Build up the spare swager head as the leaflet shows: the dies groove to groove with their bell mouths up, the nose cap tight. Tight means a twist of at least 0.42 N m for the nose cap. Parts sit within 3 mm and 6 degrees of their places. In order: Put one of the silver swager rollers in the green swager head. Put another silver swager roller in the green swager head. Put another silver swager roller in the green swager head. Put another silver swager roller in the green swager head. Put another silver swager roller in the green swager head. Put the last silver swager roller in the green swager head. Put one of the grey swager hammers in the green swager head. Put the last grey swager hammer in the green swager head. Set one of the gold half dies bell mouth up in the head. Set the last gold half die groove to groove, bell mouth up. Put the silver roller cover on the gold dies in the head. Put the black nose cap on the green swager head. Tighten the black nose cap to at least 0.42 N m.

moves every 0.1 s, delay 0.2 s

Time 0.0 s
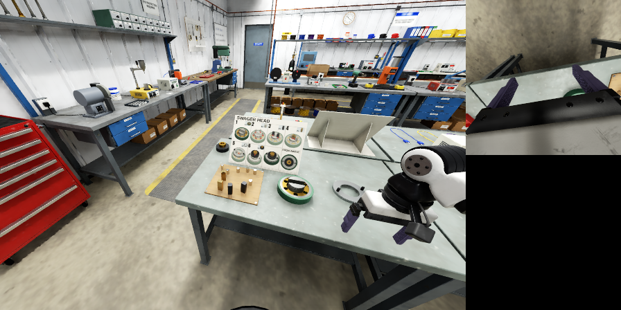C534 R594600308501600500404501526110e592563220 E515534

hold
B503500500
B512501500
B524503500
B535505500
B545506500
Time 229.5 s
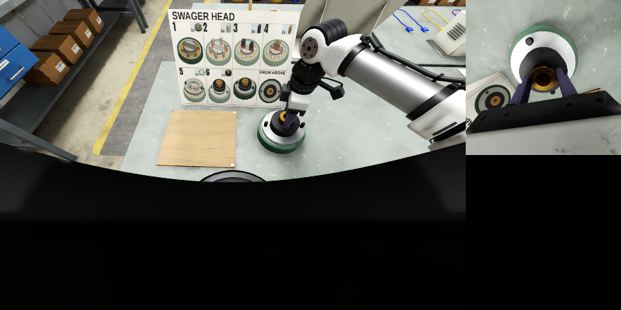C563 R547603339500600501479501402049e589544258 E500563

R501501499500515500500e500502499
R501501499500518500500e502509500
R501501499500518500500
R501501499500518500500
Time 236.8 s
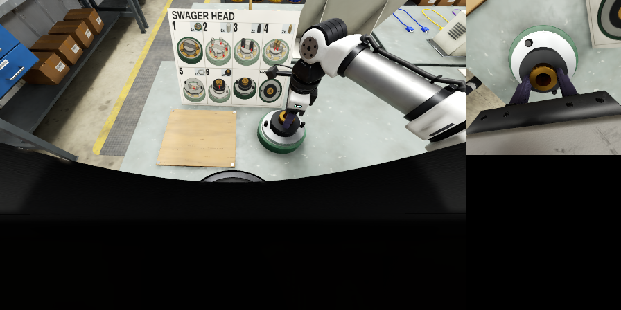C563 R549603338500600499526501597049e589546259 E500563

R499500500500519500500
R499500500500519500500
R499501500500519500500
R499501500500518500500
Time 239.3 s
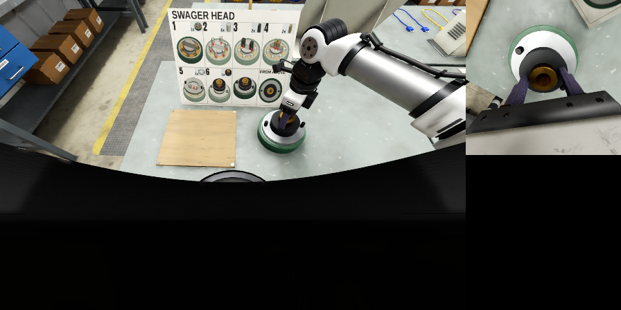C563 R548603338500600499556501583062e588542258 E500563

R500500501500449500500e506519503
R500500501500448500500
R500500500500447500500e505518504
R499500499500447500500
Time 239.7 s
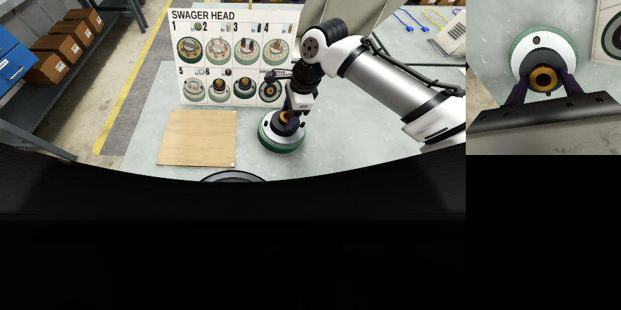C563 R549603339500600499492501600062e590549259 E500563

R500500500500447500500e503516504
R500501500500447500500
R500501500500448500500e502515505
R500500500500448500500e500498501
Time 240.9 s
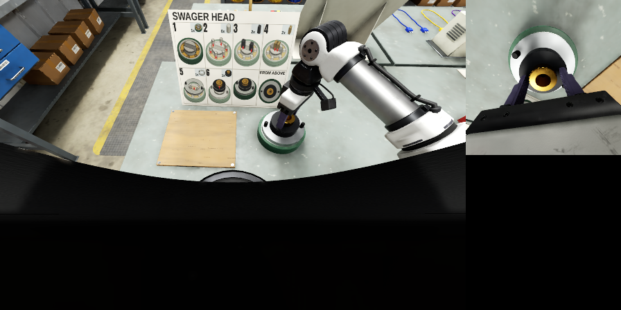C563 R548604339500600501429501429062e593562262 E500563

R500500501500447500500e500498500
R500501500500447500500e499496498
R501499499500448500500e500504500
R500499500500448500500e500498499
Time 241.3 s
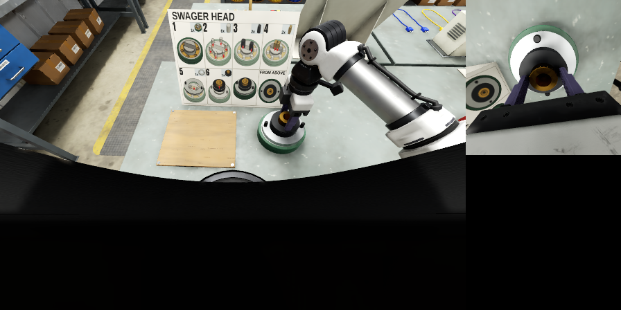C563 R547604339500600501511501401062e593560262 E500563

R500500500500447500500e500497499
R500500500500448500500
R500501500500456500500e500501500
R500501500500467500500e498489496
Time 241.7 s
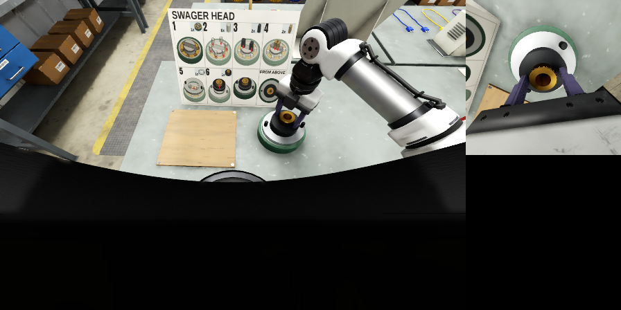C563 R547603338499600500578501438062e593559262 E500563

R500499499501481500500
hold
R500500501500499500500
hold
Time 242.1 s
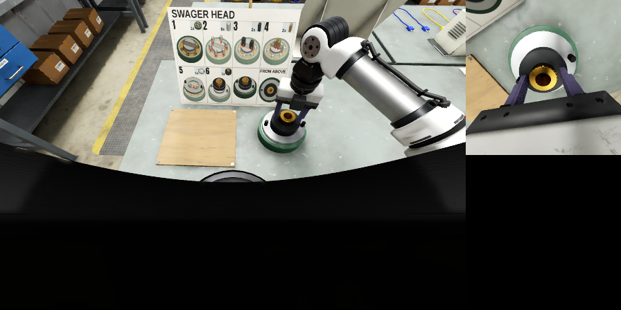C563 R548602338499600501597501475062e592558261 E500563

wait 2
R500500500500500500460
R500500500500500500460
R500500500500500500460
hold
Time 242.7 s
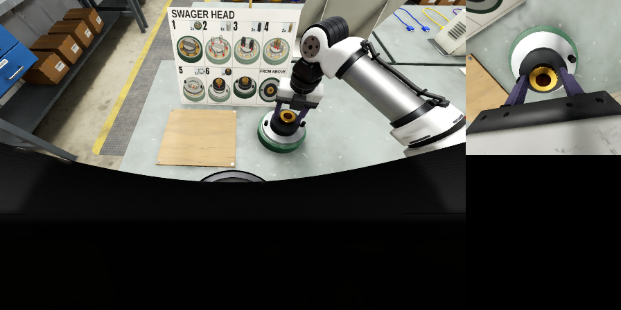C563 R547603338499600500597501475062e592558261 E500563

R499500500500500500460
R500500500500500500490
R500500500500500500490
R500500500500500500490
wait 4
R500501500500508500500
R500501500500516500500e499493498
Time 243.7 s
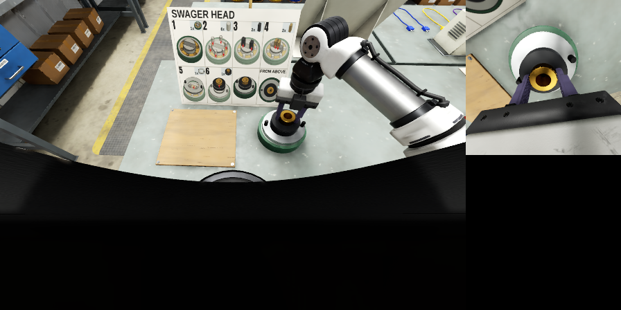C563 R547603338499600500597501475050e592558261 E500563

R500501500500519500500
R500500500500519500500
R500500500500519500500
R500500500500518500500e499492498
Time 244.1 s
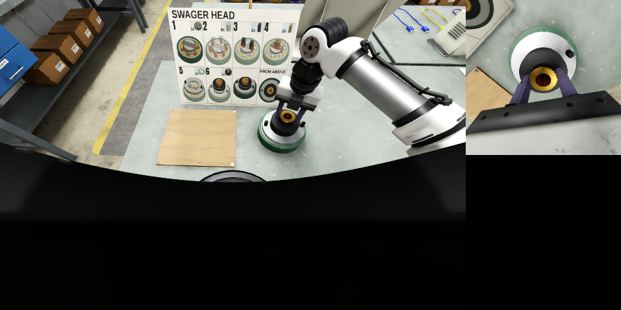C563 R547603339499600501589501454050e592556261 E500563

R500500500500518500500
R500500500500519500500
R500500500500519500500
R500500500500518500500e498492498
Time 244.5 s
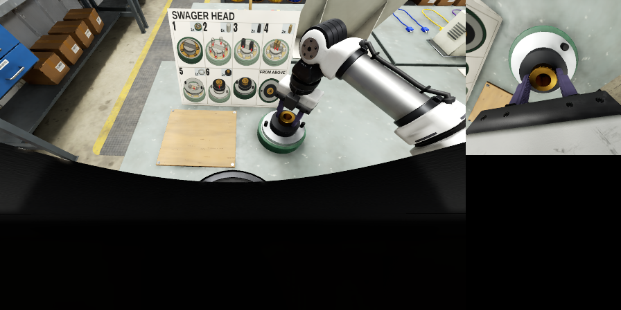C563 R547603339499600501573501432050e592554260 E500563

R500500500500518500500
R500500500500518500500
R500500500500518500500
R500500500500519500500e498491498
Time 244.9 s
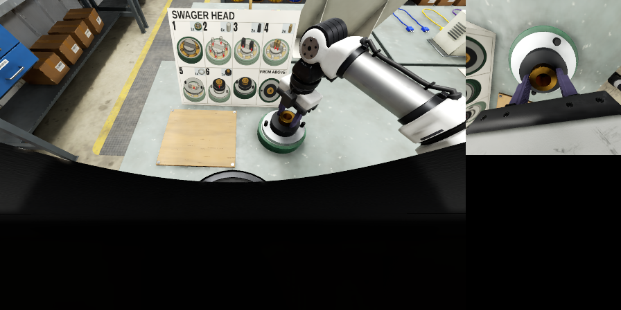C563 R547603339499600501551501414050e591551260 E500563

R500500500500519500500
R500500500500517500500
R500500500500510500500
hold
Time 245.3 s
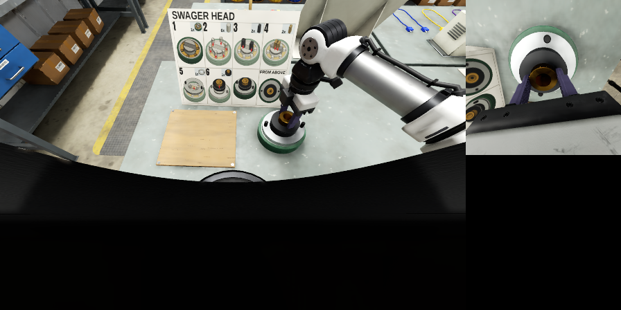C563 R547603339500600501526501403050e590548259 E500563

R500500500500501500500
hold
hold
R500500500500508500500
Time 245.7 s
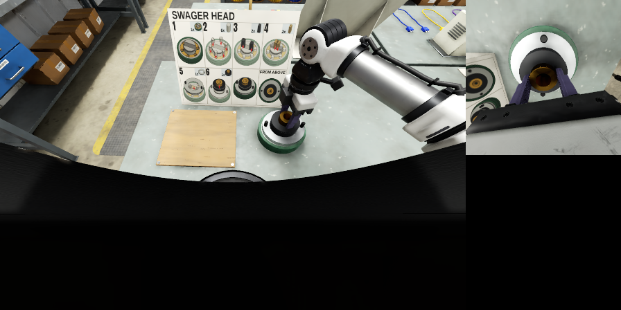C563 R547603339500600501520501402050e590548259 E500563

R500500500500515500500e498492498
R501500500500518500500
R501500500500519500500
R500500500500519500500
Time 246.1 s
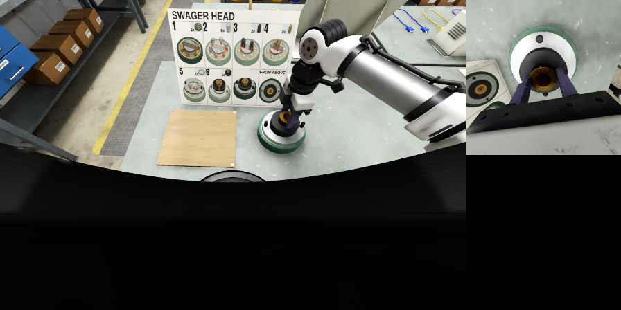C563 R547604339500600501505501400050e590546259 E500563

R500499500500517500500e500500499
R500499500500510500500
R500499500500504500500
hold
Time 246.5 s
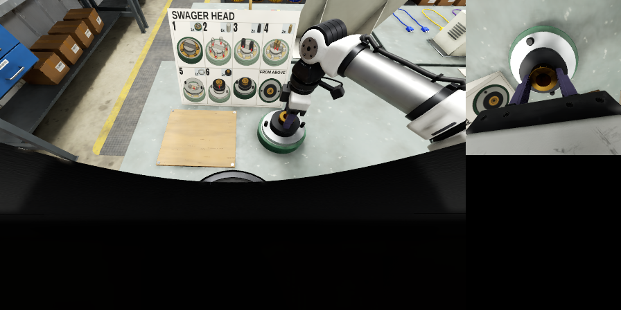C563 R547603339500600501479501402050e589544258 E500563

hold
R500500499500507500500
R500500499500515500500
R500500499500519500500
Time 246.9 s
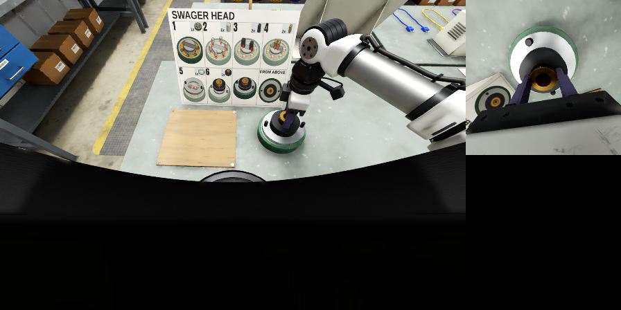C563 R547603339500600501477501403050e589545258 E500563

R500500499500519500500e501502499
R500500499500519500500e503509500
R500500499500517500500
R500500499500511500500
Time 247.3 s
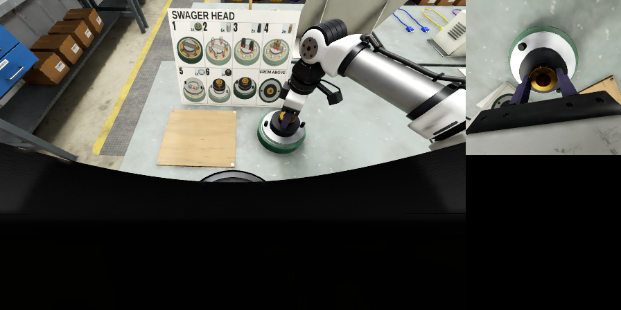C563 R548603339501600501451501413050e589544258 E500563

hold
hold
R500500500500508500500
R500500500500515500500
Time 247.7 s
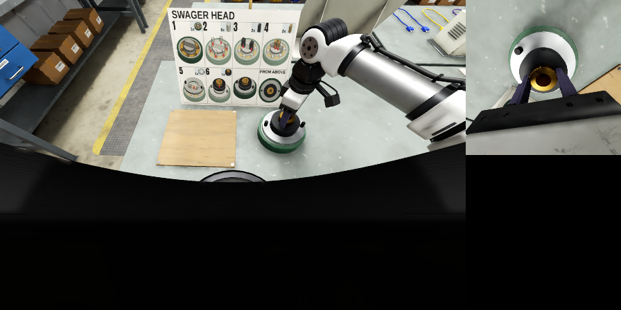C563 R548603339501600501440501420050e589545258 E500563

R500500500500518500500
R500500500500518500500e501502500
R500500500500519500500e504510501
R500500500500517500500
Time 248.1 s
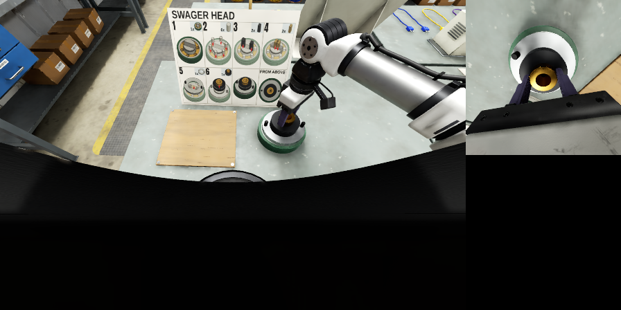C563 R548603340501600501424501435050e589543258 E500563

R500500500500510500500
R500500500500504500500
hold
hold
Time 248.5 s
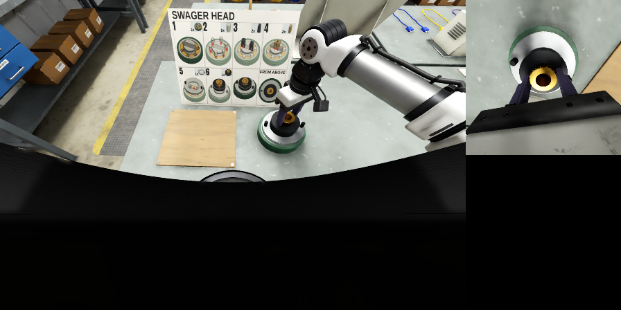C563 R548604340501600501413501451050e589546259 E500563

R500500500500508500500
R500500500500515500500
R500500500500518500500
R500500500500519500500
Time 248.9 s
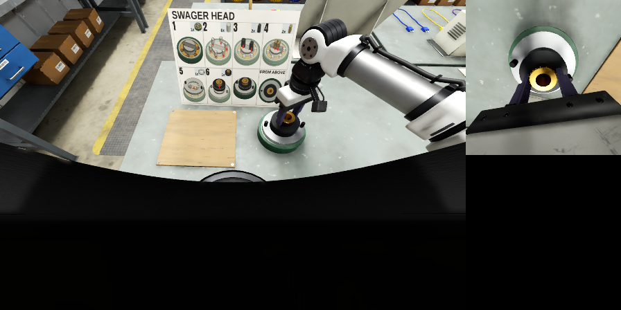C563 R548604340501600500409501458050e589545259 E500563

R500500500500519500500e500501499
R500500500500517500500e503509501
R500500500500510500500
hold
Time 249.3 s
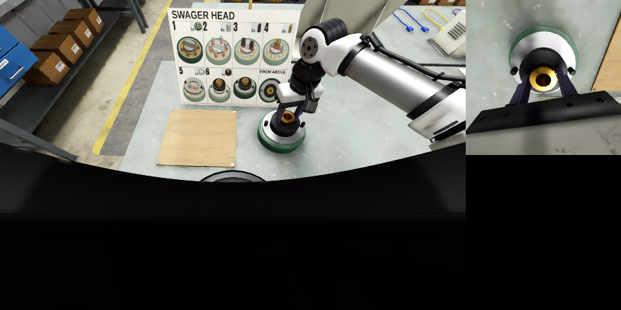C563 R548603339501600500401501485050e589544258 E500563

R500500500500501500500
hold
hold
R500500500500508500500
R500500500500515500500
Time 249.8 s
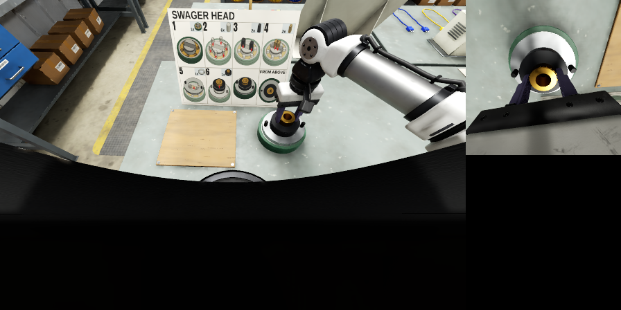C563 R548603339501600500400501491050e589546259 E500563

R500500500500518500500
R500500500500519500500
R500499500500520500500e501502499
R500499500500519500500e503510501
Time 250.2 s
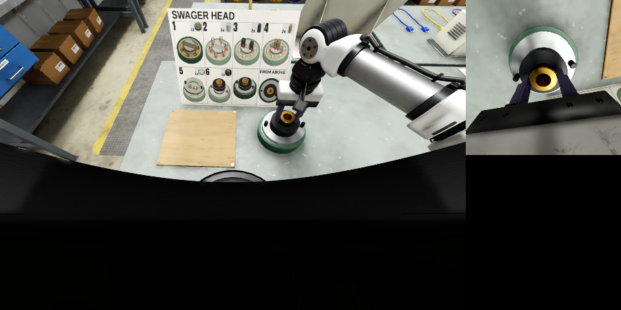C563 R548603339501600500401501511050e589544258 E500563

R500499500500513500500
hold
hold
hold
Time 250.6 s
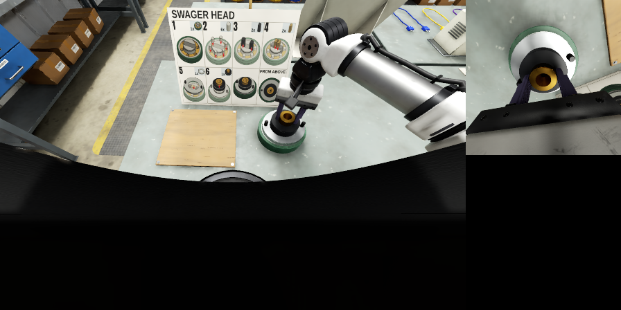C563 R548603339501600500405501532049e589546259 E500563

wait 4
R500500500500501500500
hold
R500500500500502500500
hold
hold
R500499500500501500500
R500499500500502500500
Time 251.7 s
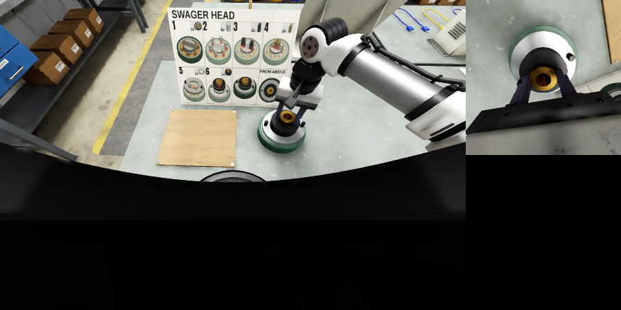C563 R549603339501600500406501533048e589546259 E500563

hold
hold
R500499500500501500500
R500499500500502500500
hold
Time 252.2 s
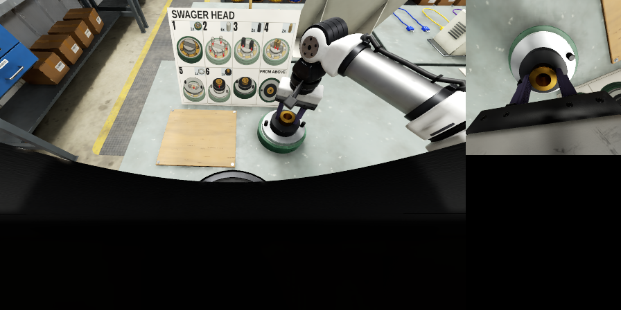C563 R549603339501600500406501535048e589546259 E500563

hold
R500499500500503500500
R500499500500504500500
hold
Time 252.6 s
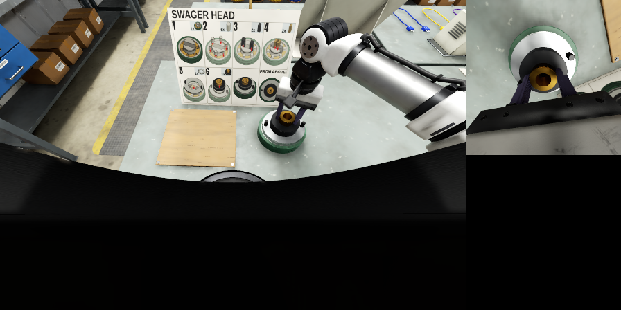C563 R549603339501600500407501536048e589545259 E500563

hold
R500499499500504500500
R500500499500506500500
hold
hold
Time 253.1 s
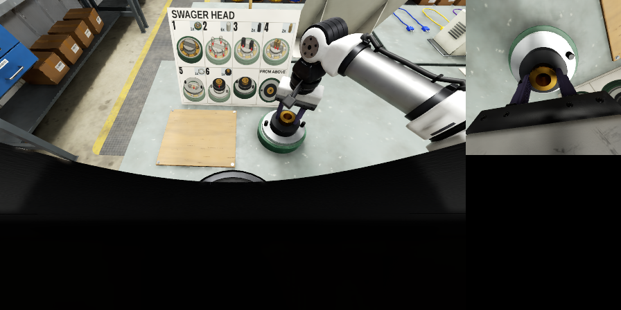C563 R549603339501600500408501539048e589545258 E500563

R500500499500504500500
R500500500500506500500
hold
hold
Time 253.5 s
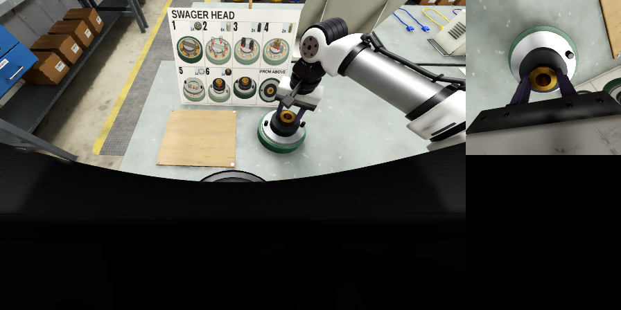C563 R549603339501600500409501541048e589545258 E500563

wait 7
R500500500500503500520
hold
hold
hold
hold
hold
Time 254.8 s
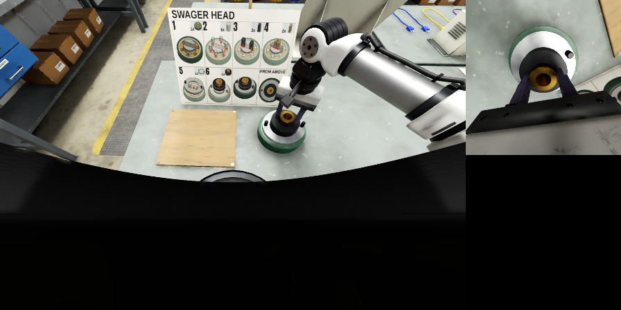C563 R549603339501600500410501543056e589545258 E500563

hold
hold
R500494500500500500540
R500488499500500500540
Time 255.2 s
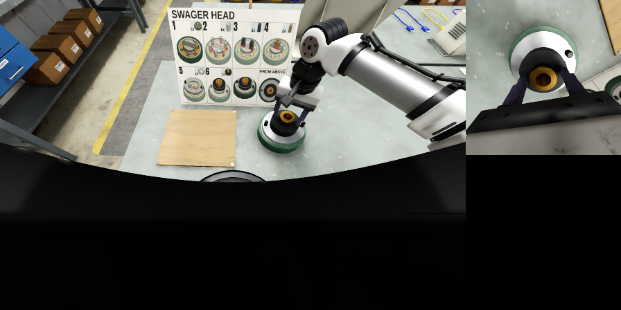C563 R549603339501600500411501545068e589545258 E500563

R500479499500500500540
R500472499500500500538
R500470498e496486496
R501473496
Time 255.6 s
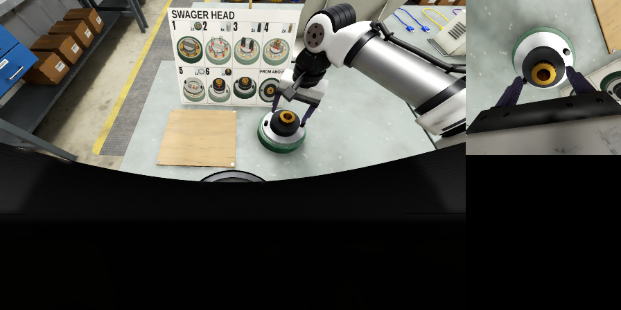C563 R549596339501600500411501545094e588543258 E500563

R503476493
R504479490
R505480486
R508480482e496495480
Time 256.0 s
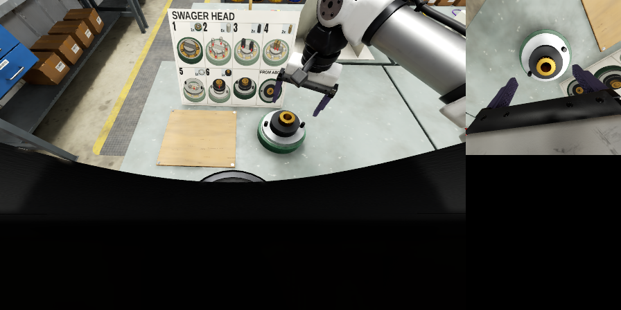C563 R549585337501600500411501545110e587539256 E500563

R510480478
R511481477
R511484479
R509487482
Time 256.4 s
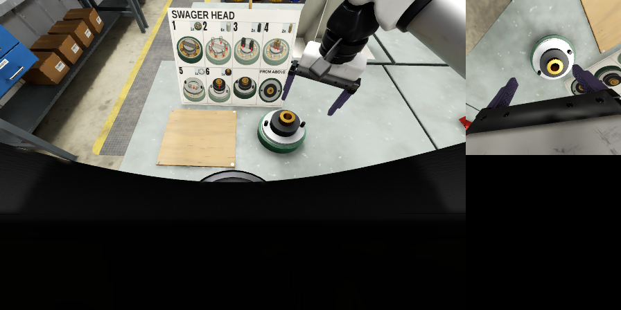C563 R553576328501600500411501545110e586537247 E500563

R506491488
R503494493e497496492
R501497497
hold
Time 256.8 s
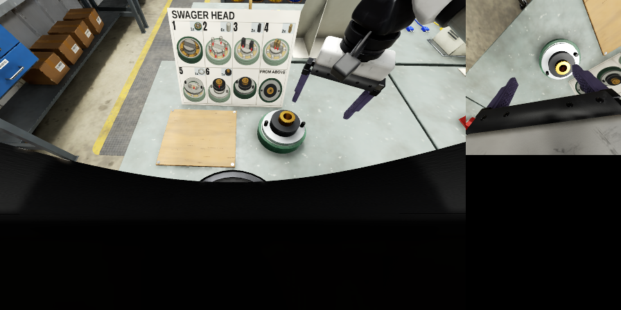C563 R556571322501600500411501545110e585537240 E500563

hold
hold
hold
hold
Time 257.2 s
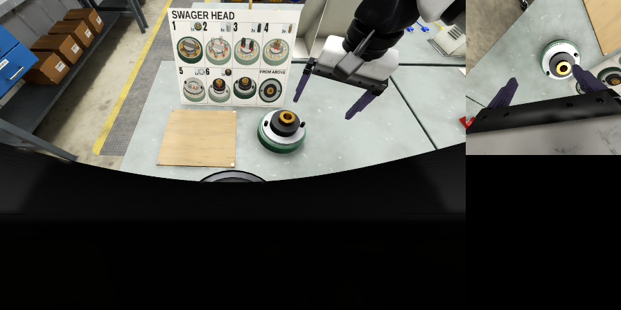C563 R556571321501600500411501545110e584536239 E500563

hold
hold
hold
hold
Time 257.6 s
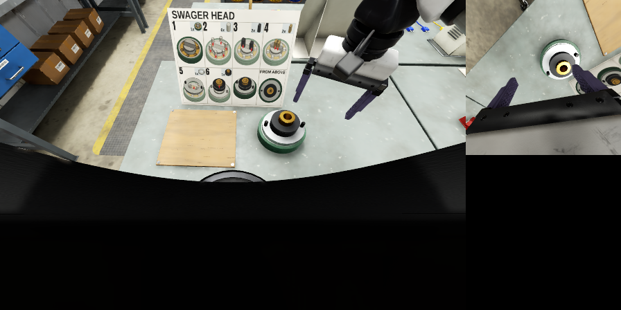C563 R556571321501600500411501545110e584536239 E500563

done
